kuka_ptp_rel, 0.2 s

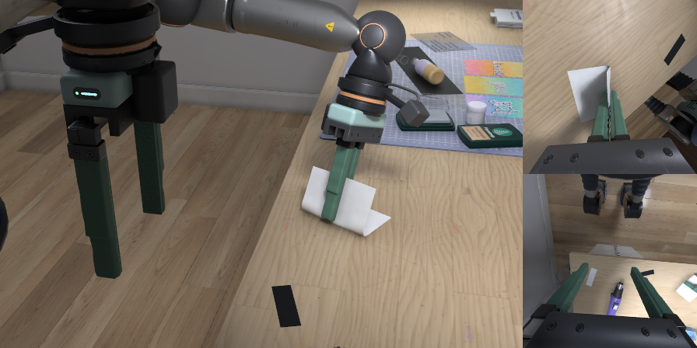R joints 105 15 -88 105 -75 92 -89, 347 -2 950, 0 0 -100, 0 100 0, 80. L joints 68 55 -73 69 -81 90 -18, 466 345 777, -17 -31 -93, -46 -81 36, 2. Torso joints 261. Camera 548 -410 1231, -20 86 -47, 97 23 -1

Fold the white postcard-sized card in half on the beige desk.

R: PTP_REL {A1 0.00, A2 -0.08, A3 -0.01, A4 -0.07, A5 0.00, A6 0.01, A7 0.01}
L: PTP_REL {A1 -5.05, A2 2.11, A3 4.34, A4 -4.82, A5 10.72, A6 -3.25, A7 5.63}
L: GRIP(0.0)
